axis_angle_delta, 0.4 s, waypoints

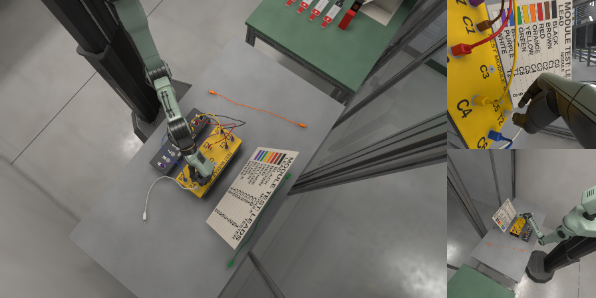R 456 -478 156, -10 -63 -77, 99 -12 -4, 5, tips 22 39 147, 21 75 149, 8 52 80, -14 50 72. Base. Camera 588 -561 1289, -6 21 -98, 96 29 0

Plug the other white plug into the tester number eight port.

position: 0.1 0.0 0.2; rotation: 0.86 0.06 -0.51 0.1; gripper: 1.1; thumb: -0.3 -0.5 0.1; index: 0.0 0.4 0.0; middle: 0.0 0.0 0.7; ring: 0.0 -0.1 0.8
base: 0.0 0.0 0.0
